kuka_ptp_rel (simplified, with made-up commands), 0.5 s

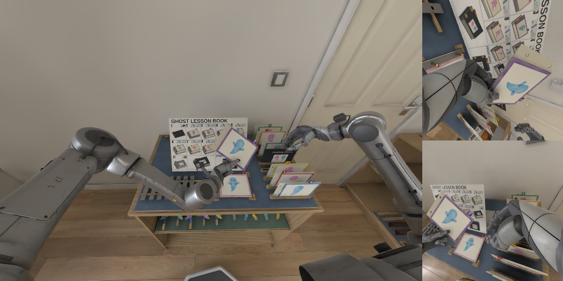R joints -3 57 25 127 86 -81 51, 482 -415 1066, -6 69 -73, 97 -13 -19, 12, tips 17 38 133, 24 64 134, 7 68 135, -11 69 131. L joints 80 20 -116 110 -23 -62 -101, 506 -209 994, 30 -94 14, -65 -9 76, 0, tips 17 -43 134, 27 -57 135, 8 -58 135, -11 -47 60. Torso joints 768. Base. Head -12 41. Camera 137 -20 1474, 73 -15 -66, -20 -98 0

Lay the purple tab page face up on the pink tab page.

R: PTP_REL {A1 -9.62, A2 1.89, A3 7.28, A4 7.96, A5 -6.86, A6 -3.46, A7 -4.85}
R: GRIP(17.9)
R: SET_thumb({thumb_x -1.0, thumb_y -4.9, thumb_z 2.3})
R: SET_index({index_x 0.3, index_y 3.0, index_z 1.7})
R: SET_middle({middle_x 0.1, middle_y 0.7, middle_z 1.3})
L: PTP_REL {A1 -5.91, A2 -4.72, A3 5.09, A4 2.93, A5 8.92, A6 -8.51, A7 4.83}
SET_torso({t1 0.9})
